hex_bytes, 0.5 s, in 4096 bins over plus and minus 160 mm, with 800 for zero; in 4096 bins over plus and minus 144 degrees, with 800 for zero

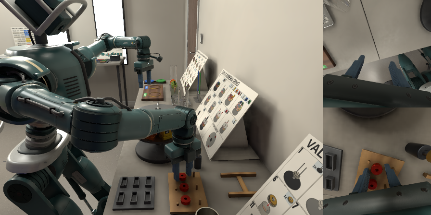R 58 476 587, 0 100 0, 86 0 51, 38. L -93 308 1103, 0 100 0, -49 0 -87, 62. Base. Camera 505, -1 37 93, 100 2 0

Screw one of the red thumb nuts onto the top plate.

8087F582A800800800D778008008008008008006F5800800800
